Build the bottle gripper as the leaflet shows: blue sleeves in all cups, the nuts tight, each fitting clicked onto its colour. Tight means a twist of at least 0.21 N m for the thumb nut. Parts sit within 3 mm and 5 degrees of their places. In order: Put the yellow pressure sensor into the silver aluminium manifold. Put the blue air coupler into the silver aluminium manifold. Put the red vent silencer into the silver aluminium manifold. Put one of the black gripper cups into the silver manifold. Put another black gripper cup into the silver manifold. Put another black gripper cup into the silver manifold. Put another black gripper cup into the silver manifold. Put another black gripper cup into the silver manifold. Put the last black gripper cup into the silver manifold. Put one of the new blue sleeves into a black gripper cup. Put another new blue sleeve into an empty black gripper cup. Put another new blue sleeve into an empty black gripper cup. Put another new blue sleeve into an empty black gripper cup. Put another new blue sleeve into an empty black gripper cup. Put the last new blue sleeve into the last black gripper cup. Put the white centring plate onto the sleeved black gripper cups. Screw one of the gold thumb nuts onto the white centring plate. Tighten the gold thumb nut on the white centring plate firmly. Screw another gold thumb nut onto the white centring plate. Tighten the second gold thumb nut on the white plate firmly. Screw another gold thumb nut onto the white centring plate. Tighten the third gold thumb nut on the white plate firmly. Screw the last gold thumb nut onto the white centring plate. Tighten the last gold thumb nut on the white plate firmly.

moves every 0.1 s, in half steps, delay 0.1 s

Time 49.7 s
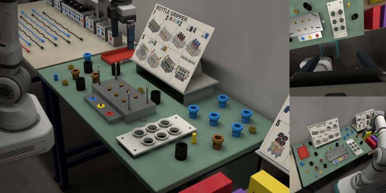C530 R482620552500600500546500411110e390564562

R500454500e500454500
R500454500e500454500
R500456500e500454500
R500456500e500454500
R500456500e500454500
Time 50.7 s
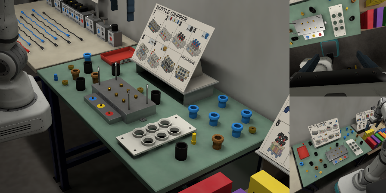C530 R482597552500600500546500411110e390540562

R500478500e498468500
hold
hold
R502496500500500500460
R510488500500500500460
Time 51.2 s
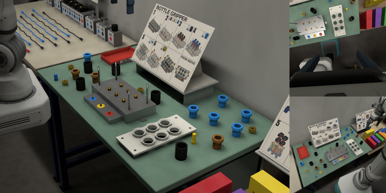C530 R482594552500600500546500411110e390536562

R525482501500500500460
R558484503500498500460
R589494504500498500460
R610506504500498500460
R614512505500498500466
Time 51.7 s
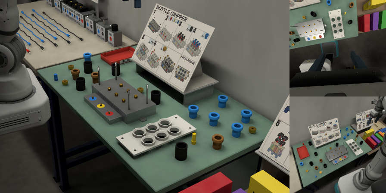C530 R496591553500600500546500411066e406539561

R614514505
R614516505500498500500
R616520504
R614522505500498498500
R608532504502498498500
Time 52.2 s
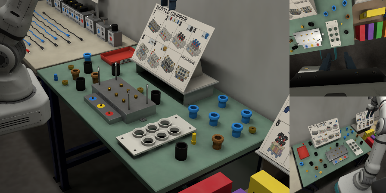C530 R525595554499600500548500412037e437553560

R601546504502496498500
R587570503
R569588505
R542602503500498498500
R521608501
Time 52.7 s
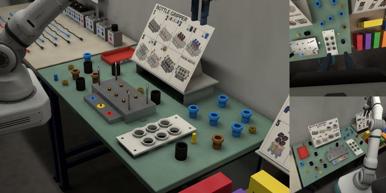C530 R547612555499600500550500413037e456570560

R508612498500498500500
R502612500500498500500
R500614500
R498614500500498498500
R500614500
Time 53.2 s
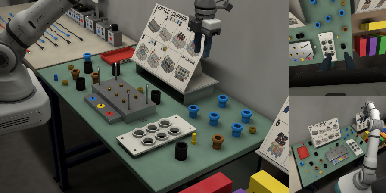C530 R549641555499600500551500414037e456571560

R500614500500496500500
R500614500
R500614500
R500612500500498498500
R500614500
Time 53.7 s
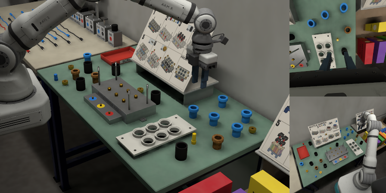C530 R549670555500600500553500415037e462579559

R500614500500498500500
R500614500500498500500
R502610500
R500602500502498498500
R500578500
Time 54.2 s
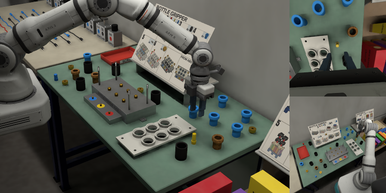C530 R549699555500600500554500416037e470592559

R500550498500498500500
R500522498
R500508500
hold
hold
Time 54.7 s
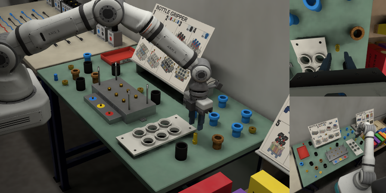C530 R549708555500600500556500417037e472596559

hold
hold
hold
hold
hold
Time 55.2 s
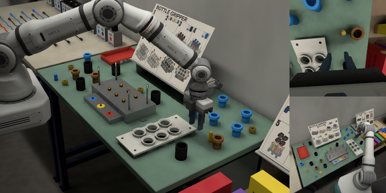C530 R549708555500600500556500417037e472596559

R504488501500476500500
R511476502500450500500
R526472504500426500500
R539480508500414500500
R547492510500408500500
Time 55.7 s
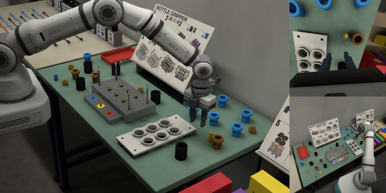C530 R552704556500600500582500443037e473598560

R549502509500406500500
R547514508500404498500
R538526506500408498500
R524540505500432500500
R511548502500460500500
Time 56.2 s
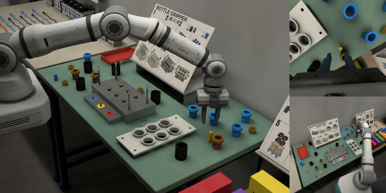C530 R563707558500600500598500520037e478613561

R502554502502482498500
R500552500
R498546500500500500500
R502536500500500500463
R500520500
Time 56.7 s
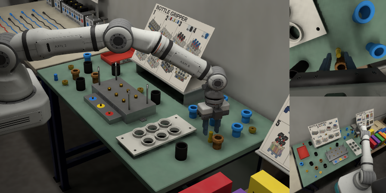C530 R564720558500600500595500532037e480622561

hold
hold
R500500500
hold
hold
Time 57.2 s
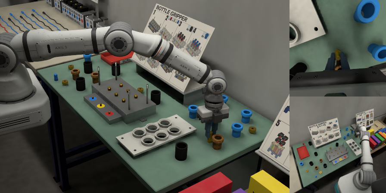C530 R564721558500600500595500532014e480623560

hold
R500496500
R500476500
R500452500
R498438500
R498440498
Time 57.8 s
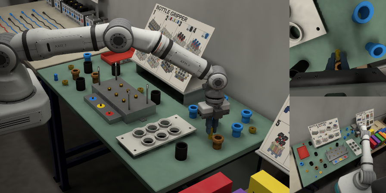C530 R564714558500600500595500532014e479617560

R500462500
hold
hold
R500500500
hold
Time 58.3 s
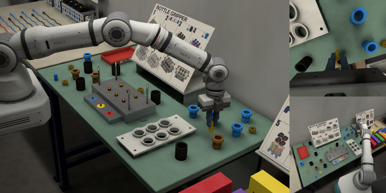C530 R564709558500600500595500532014e478614560

R496492499500502500500
R490480500500506500500
R468470505500514500500
R437466510500522500500
R407472515500528500500
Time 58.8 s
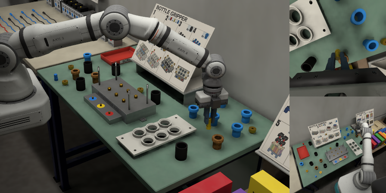C530 R558704559500600500597500523014e475602561

R393482518500532500500
R388492519500532502500
R388498521500532502500
R388500523500532502500
R389500527500532502500
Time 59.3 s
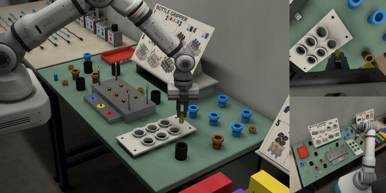C530 R530702564501600500600499496014e462578564

R392500531500532502500
R393500535500532502500
R394500540500532502500
R396500546500532502500
R399500550500532502500
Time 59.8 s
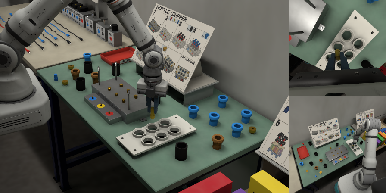C530 R503702573501600500595499468014e451565569

R402500555500532502500
R406500563500532502500
R411500567500532500500
R414500573500532500500
R417500576500532502500
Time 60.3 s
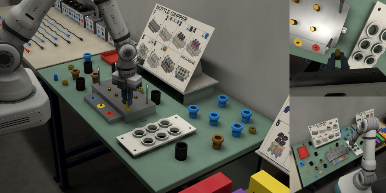C530 R479702589501600500582499442014e441558580

R419500578500532502500
R422500579500532502500
R424504579502532500500
R425512577502530500500
R438520561502526502500
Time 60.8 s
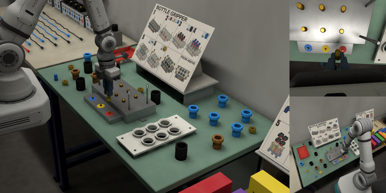C530 R459703609501600500563499422014e432556594

R462524541500518502500
R482520520500510502500
R495512507
hold
hold
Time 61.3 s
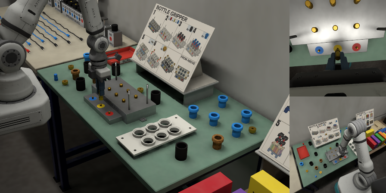C530 R454707614500600500555500417014e432559600

hold
R498508500
R496516499
R496524499
R498524498
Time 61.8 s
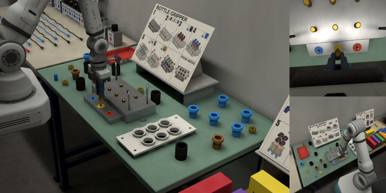C530 R453710614500600500556500417014e434561601

R500524500
R500520500
R500518500
R500514500
hold
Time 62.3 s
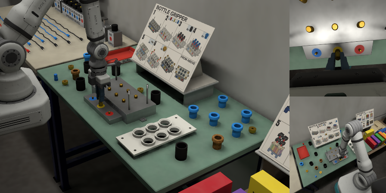C530 R453715614500600500556500417014e438565604

hold
R500502500500502500500
hold
hold
hold
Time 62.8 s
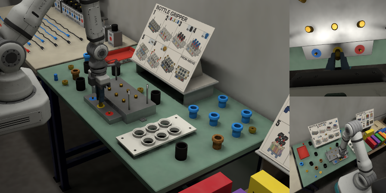C530 R453715614500600500555500416014e438565604

R500500500
R500498500
R500496500
hold
hold
R500496500500500500515
R500496500500500500508
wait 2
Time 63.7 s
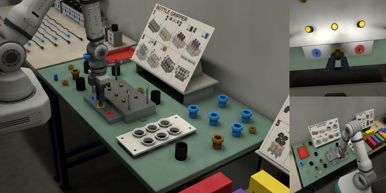C530 R453715614500600500555500417022e437564603

hold
hold
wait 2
R500466500
R495434505
R472430531
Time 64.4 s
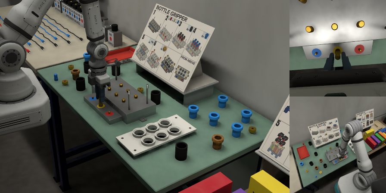C530 R453710614500600500555500416022e433559600

R446454560500500500520
R431482583
R424500589
R421508588
R422512590
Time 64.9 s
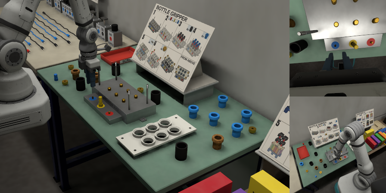C530 R438703631501600500555500416035e418556610

R422514592
R422514590
R422512590
R422512590
R422512592
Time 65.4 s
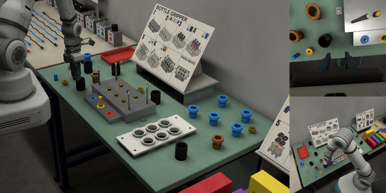C530 R419706653501600500555499417042e404560624

R422514592
R424514591
R424518589
R427524586
R433530577
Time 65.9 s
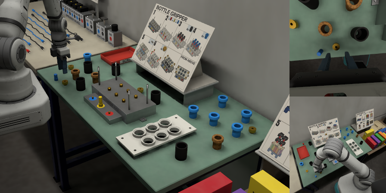C530 R399710676501600500555499416042e391568636

R453534554
R474532531
R491520512
hold
hold
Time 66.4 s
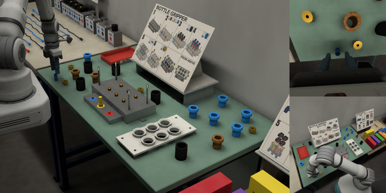C530 R391716686500600500555500416042e387575643

hold
hold
R500514498500500500490
R500530498
R502538498
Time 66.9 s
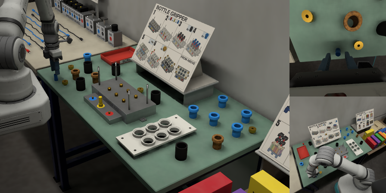C530 R391719686500600500555500417039e387577644

R502536500
R500522498
hold
hold
R500500500500500500469
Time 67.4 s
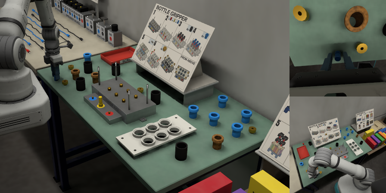C530 R391724685500600500555500417032e387580647

hold
hold
hold
hold
hold
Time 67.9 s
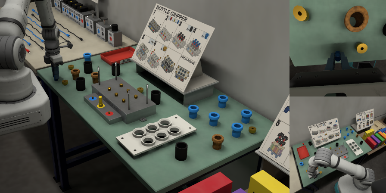C530 R391724686500600500555500417016e387581647

R500494500
R500474500
R500452500
R500440498
R500442498
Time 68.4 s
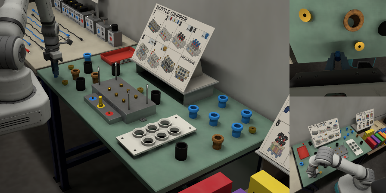C530 R391716686500600500555500417016e387575642

R500462500
hold
hold
hold
hold
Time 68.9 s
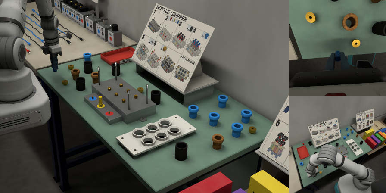C530 R391712686500600500555500416016e387572640

R503486495
R511474487
R532466468
R550468448
R566476430
R572486422
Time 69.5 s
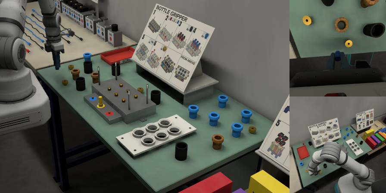C530 R398705678500600500555500417016e392564632

R574496420
R574500420
R574500420
R574500422
R574500420
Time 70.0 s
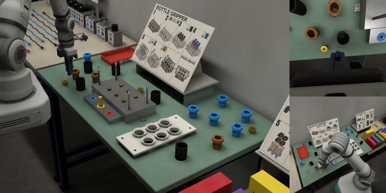C530 R417704658500600500555500416016e405559623

R574502420
R574502420
R574508422
R569518427
R561528435
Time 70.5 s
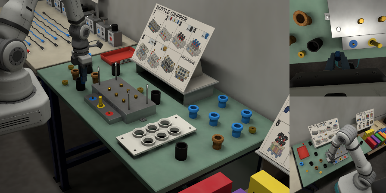C530 R436705638500600501555501417016e420559613

R541534456
R522532479
R507520494
hold
hold
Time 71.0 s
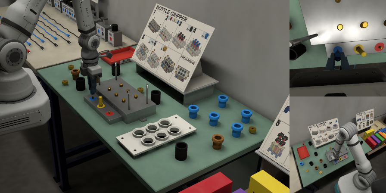C530 R443712630500600500555500417016e427563613

hold
hold
R498508498
R498518498
R498526500
R500526502
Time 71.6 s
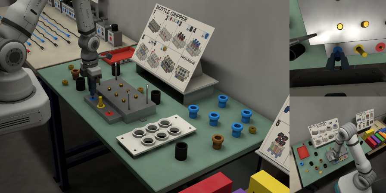C530 R443714630500600500555500417016e429565615

R500522500
R500516498
R500508500
hold
hold
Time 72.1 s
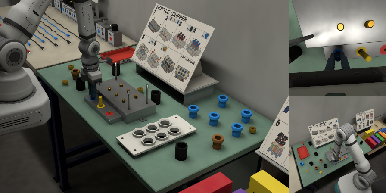C530 R443718630500600500555500417016e430568617

R498500500
R498498500
hold
hold
R498498500500500500514
R498498500500500500508
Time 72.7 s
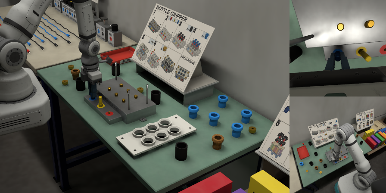C530 R443718630500600500555500417016e430568617

hold
R500498500
hold
hold
hold
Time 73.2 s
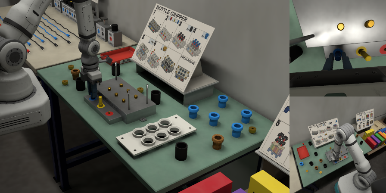C530 R443718630500600500555500417024e430568617

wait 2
R500470498
R503442495
R515422474500508500500
R530426450500516500520
R548440430500522500500
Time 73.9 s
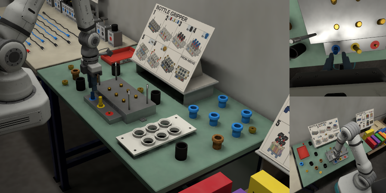C530 R446704625500600500551500414024e425557605

R557456415500522500500
R559468409500522500500
R561474406498522500500
R561476406498522500500
R563476408498522500500
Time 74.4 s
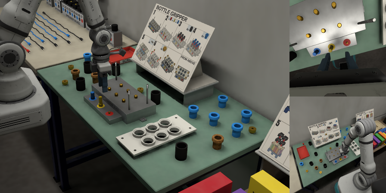C530 R461696603500600500533500406044e428551587

R563476408500520500500
R563478406500520498500
R561478406498522498500
R561476406498522500500
R563476408498522500500
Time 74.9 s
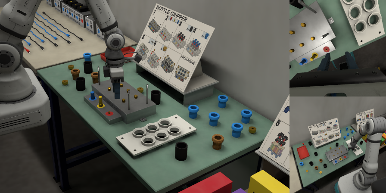C530 R476690580500600501515501401044e430550572

R563476406498522500500
R563476406498522498500
R563476406500522498500
R563478406500522500500
R561480408498520500500
